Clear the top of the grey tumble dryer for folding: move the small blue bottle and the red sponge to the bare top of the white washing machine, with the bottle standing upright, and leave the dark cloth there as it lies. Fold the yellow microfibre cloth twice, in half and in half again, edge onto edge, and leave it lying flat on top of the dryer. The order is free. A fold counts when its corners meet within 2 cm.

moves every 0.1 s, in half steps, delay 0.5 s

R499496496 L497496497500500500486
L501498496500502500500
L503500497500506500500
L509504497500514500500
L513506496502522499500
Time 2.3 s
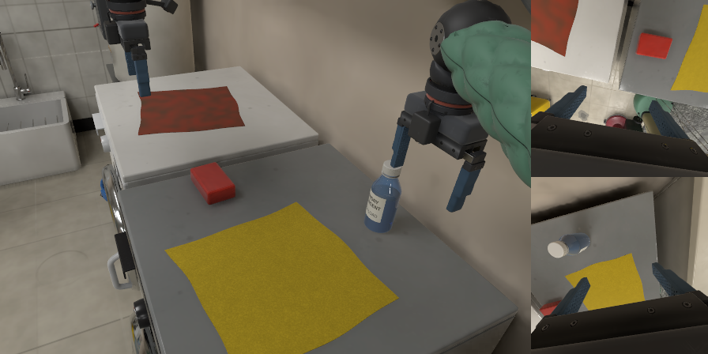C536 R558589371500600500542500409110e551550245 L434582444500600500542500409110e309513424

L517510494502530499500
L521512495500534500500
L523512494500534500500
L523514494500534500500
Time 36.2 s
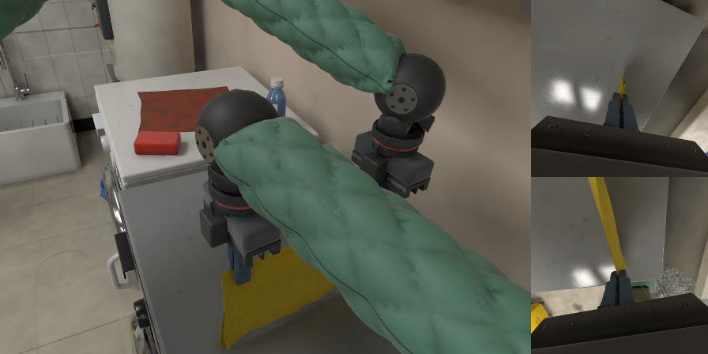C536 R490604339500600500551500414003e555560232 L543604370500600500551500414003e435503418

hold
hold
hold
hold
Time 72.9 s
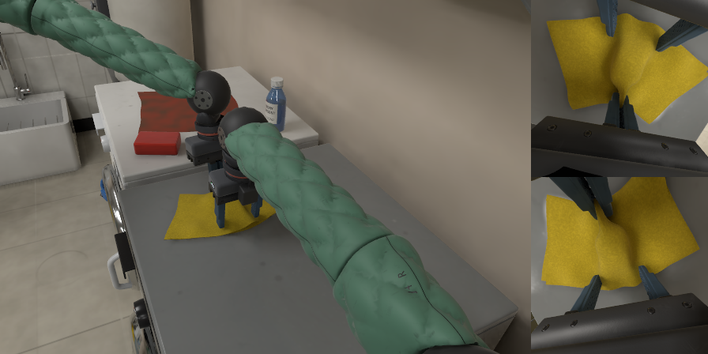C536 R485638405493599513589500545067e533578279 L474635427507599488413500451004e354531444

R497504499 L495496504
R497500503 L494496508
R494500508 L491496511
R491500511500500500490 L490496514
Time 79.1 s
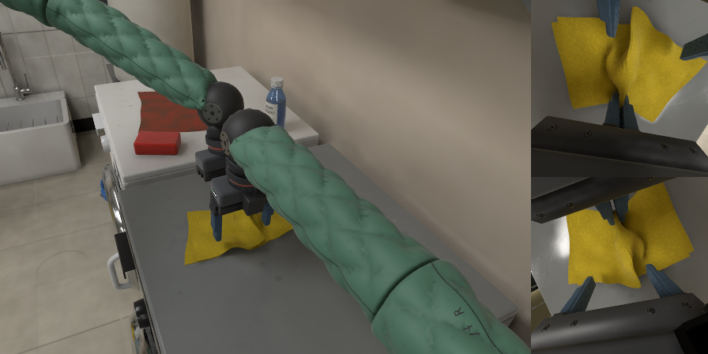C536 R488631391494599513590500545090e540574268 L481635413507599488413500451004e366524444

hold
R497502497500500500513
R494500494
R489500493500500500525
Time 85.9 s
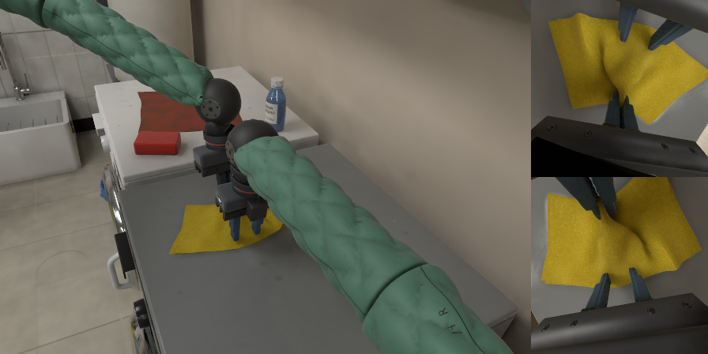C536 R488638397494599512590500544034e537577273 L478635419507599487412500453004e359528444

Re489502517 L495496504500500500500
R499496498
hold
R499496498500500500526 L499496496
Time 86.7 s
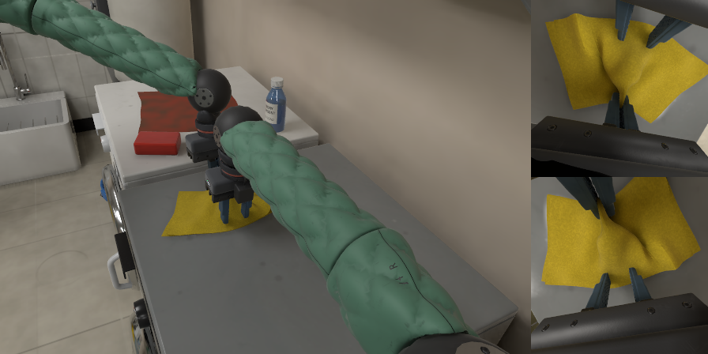C536 R484637407494599513590500543034e532577281 L474635429506599488410500456004e353532444

R491494511
R489498517
R489504517
R493510511
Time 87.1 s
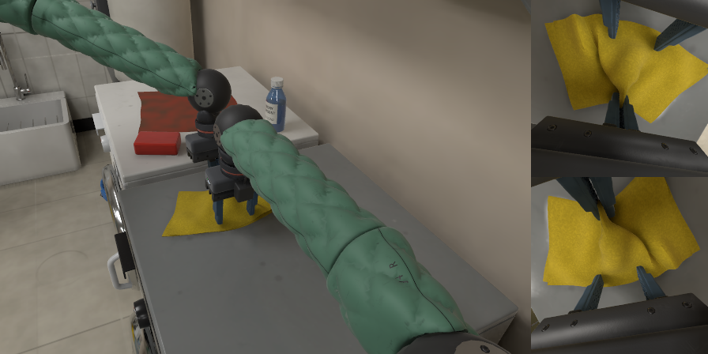C536 R484637407494599513590500543081e531576281 L474635429506599488410500456004e353531444

R497512503
R499508498
L496496501
L492496507
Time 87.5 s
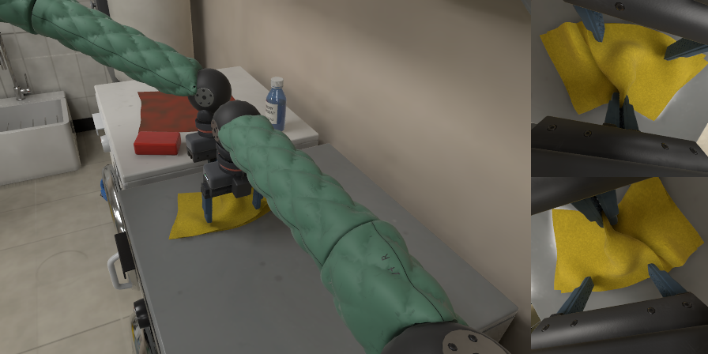C536 R482636410494599512590500543096e529577284 L474635429506599488410500456004e353531444

R497500499 L490496514
L491496516
L491496516
L490496514
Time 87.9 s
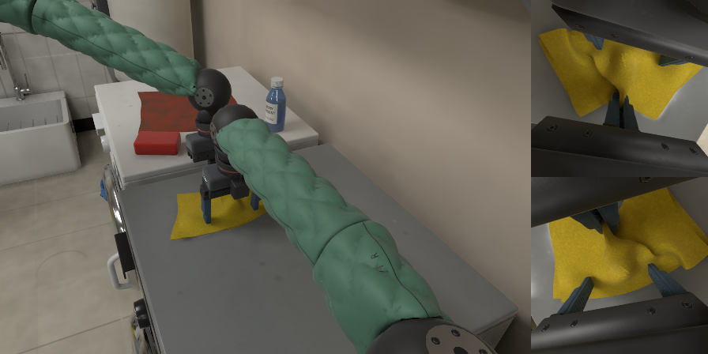C536 R482639411494599512590500543096e528578285 L474635429506599488410500456004e353532444

L492496509
R501498496
R501490496
R499480498
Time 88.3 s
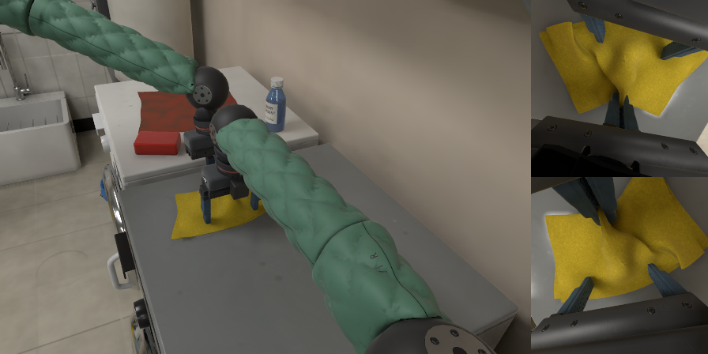C536 R481639411494599513590500543096e528578285 L472635433506599487410500456004e350533444

R497470499
R496468499
R497478499
hold
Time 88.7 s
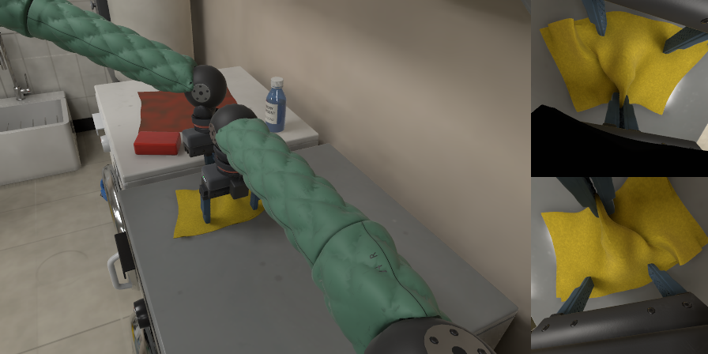C536 R482639411494599513590500543096e528578285 L471635434506599487410500456004e350534444

hold
hold
R496496506500496500484 L494496506500498500500
R495494516500494500500 L486496515500496500500
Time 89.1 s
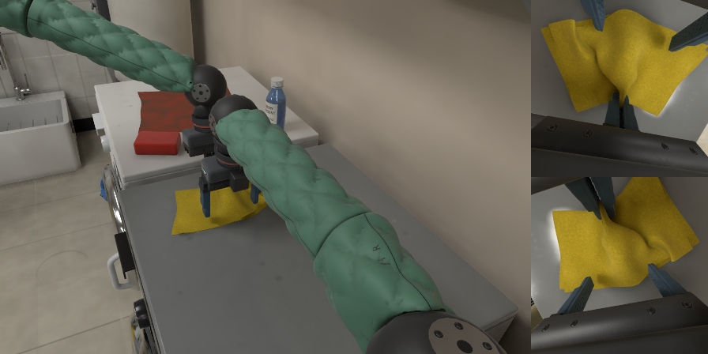C536 R481633412494599513590500543096e528575286 L471635435506599488410500456004e349534444

R491490530500490500500 L478496529500490500500
R490490539502488499500 L474496536500488500500
R490490533502488499500e467498539 L479496530500490500500
R496492520500492500500 L485496518502494499500
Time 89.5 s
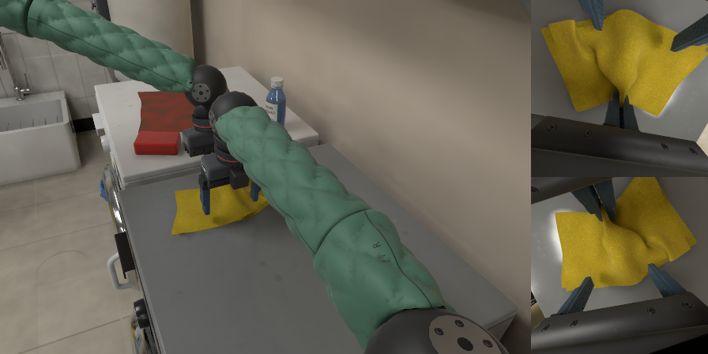C536 R481633412494599512590500544091e528575286 L471635435506599488411500455004e349534444

L494494506502496499500
hold
hold
hold
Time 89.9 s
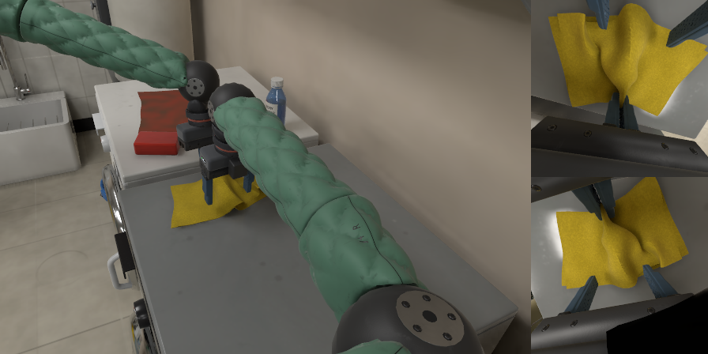C536 R479632420493599512586500551080e523574292 L466635442507599487414500449004e343539444

hold
hold
L497496499
L497496499
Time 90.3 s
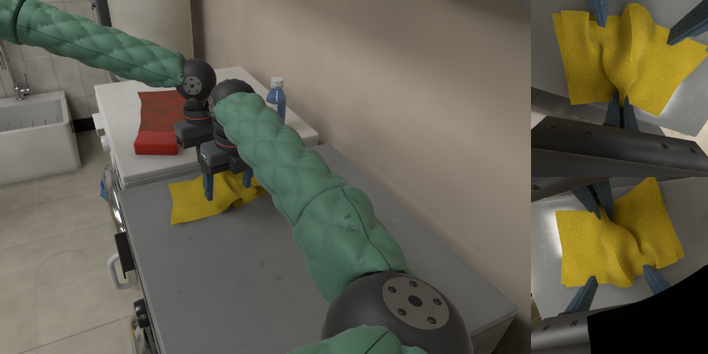C536 R479632421492599512585500553080e522574293 L466635443508599488415500447004e341540443

L497496499
R499496498
hold
hold
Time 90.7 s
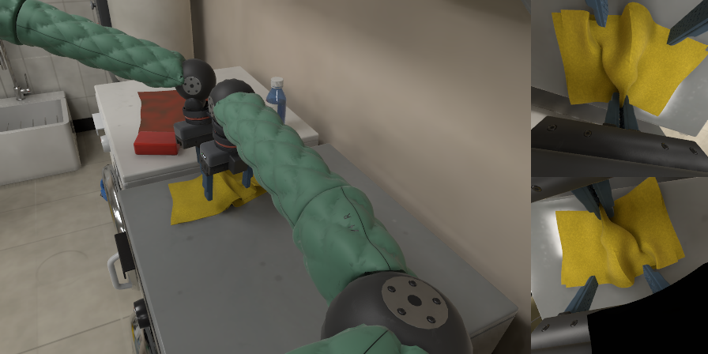C536 R479632421492599512585500553080e522574294 L466635444508599488415500447004e341540443

R496488501500500500474
R495482504500500500460
R492482507502500499460
R491488510502500499473
R494494506
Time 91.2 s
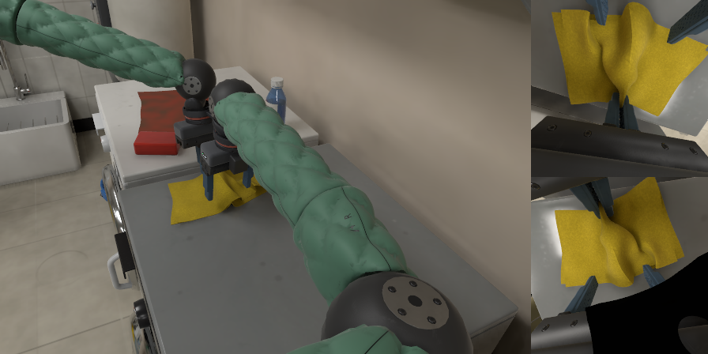C536 R479632421492599512585500552080e522574294 L466635444508599488415500447004e341540443

R496498501
R499500498
hold
hold
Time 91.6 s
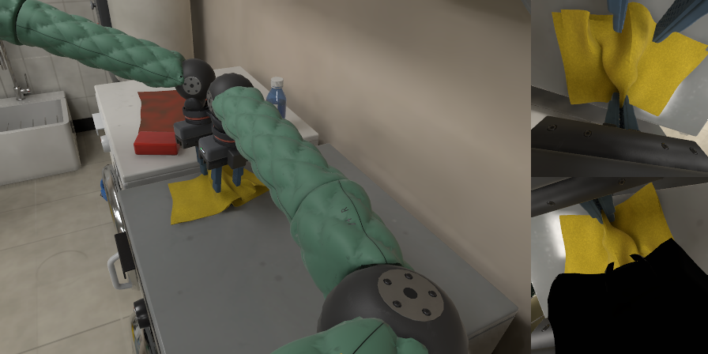C536 R478629423493599512585500552028e520573295 L466635444508599488415500447004e341540443

hold
hold
R504498499
R508500499
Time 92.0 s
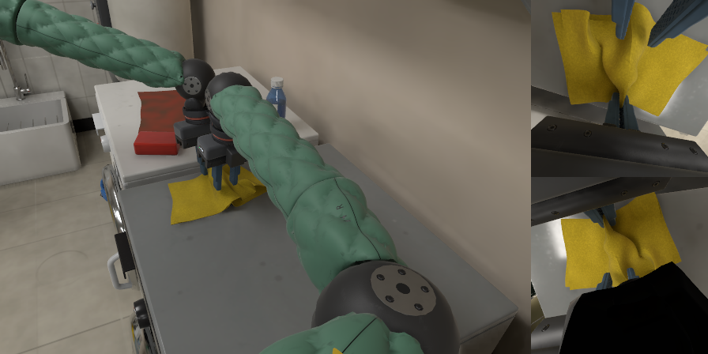C536 R478630424493599512585500553028e520573296 L466635444508599488415500447004e341540443

R506510498
R499520498
R497526497
R499524496
R499518496
R499512498500500500490
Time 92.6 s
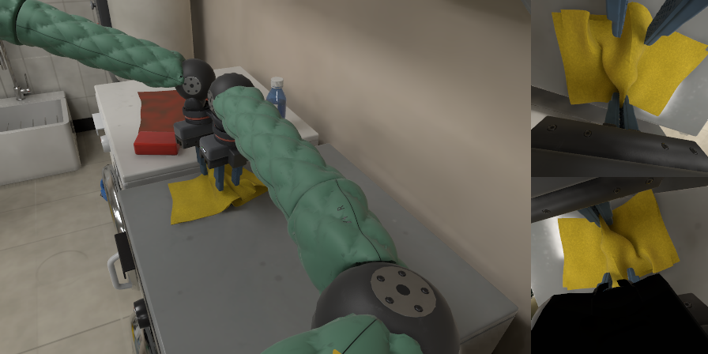C536 R479631424493599512585500552028e520574296 L466635444508599488415500447004e341540443

R499504496500500500490
R499498496500500500490
R497496497500500500490e487498513
R497496497500500500491
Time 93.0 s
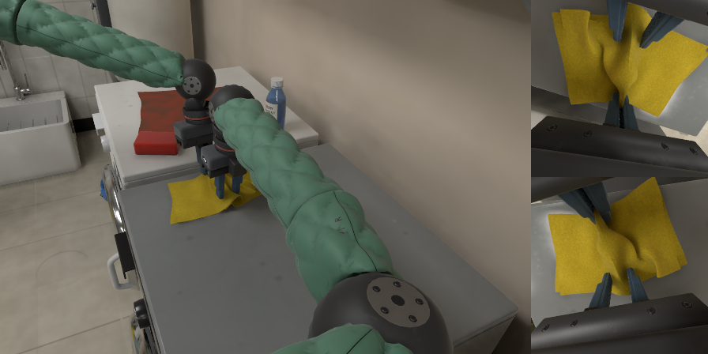C536 R479637424492599512585500552028e519577295 L466635444508599488415500447004e341540443

R499496496500500500492
hold
hold
hold
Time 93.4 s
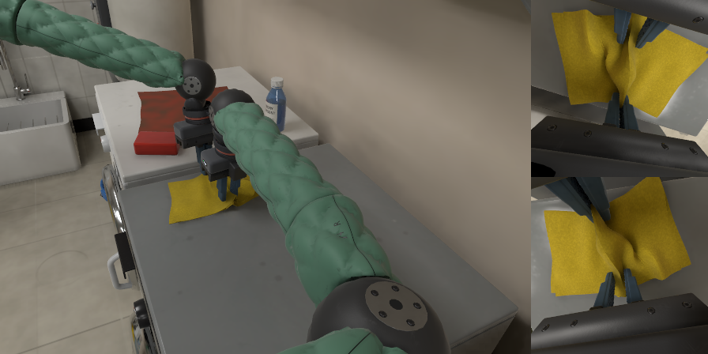C536 R479638424492599512585500552016e519577296 L466635444508599488415500447004e341540443

R502490493 L502492493
R504482488 L506486487
R511472482 L511482482
R516466478 L514480478
R517464475 L515480476
R515464476 L514480478e528484503
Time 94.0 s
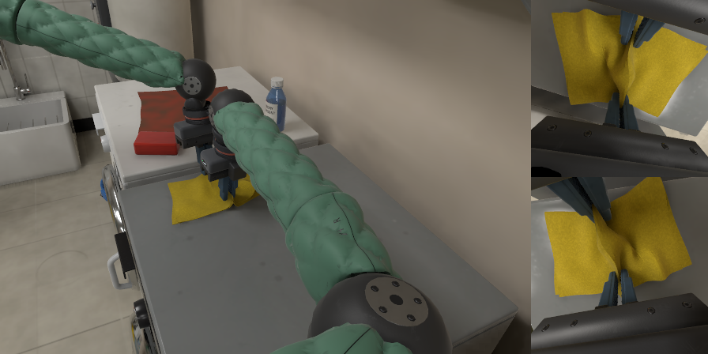C536 R479637424492599512585500552008e520576295 L466635444508599488415500447004e341540443

R513468481 L511484482e528488503
R508478487 L508488485
hold
hold
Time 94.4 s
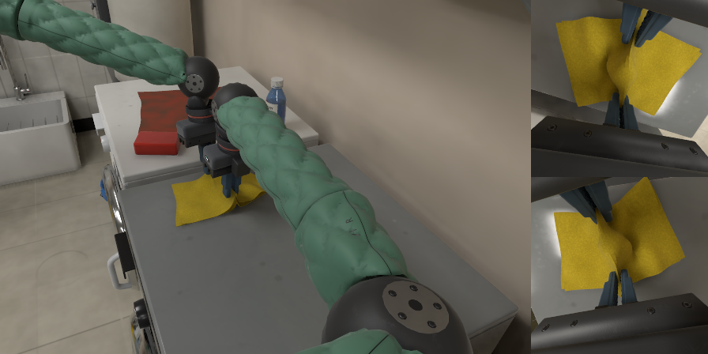C536 R482632420492599512585500552008e524574291 L469632440508599488415501447004e345536443

R499496498
hold
hold
hold
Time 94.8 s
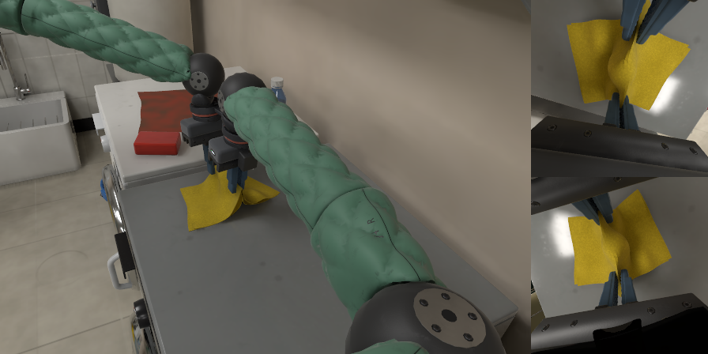C536 R484627417492599512585500552008e526572289 L471630437508599488415500447004e346534444

R499484498 L499482498
R503468501 L503466501
R508446504 L510446503
R515432506e489468517 L516434505
R531430511 L533434510
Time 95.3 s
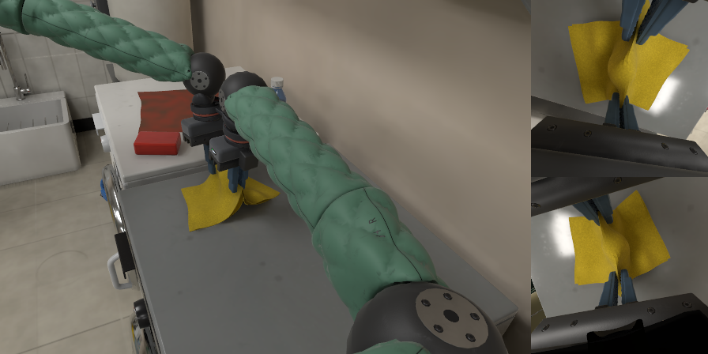C536 R484627417492599512585500552008e526572289 L471630437508599488415500447004e347534444

R548442516 L548444516
R564458521 L562460521
R571472522 L570474525
R573480524e476490529 L572480524
